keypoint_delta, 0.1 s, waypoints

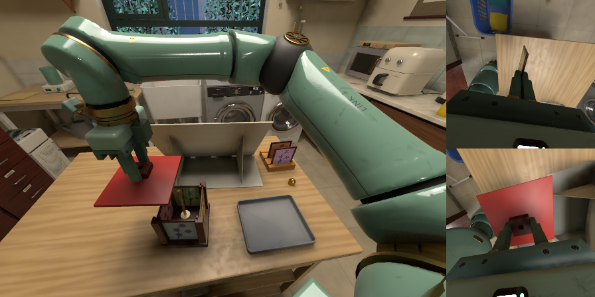R -182 245 243, -1 100 0, -2 0 100, 38. L -582 232 141, 0 100 0, -1 0 100, 3. Base. Head -31 38. Camera 500, 0 62 79, 100 0 0

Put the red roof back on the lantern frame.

R562503499500500508500500488 L501500500499500496499499505 B500500501 E503501
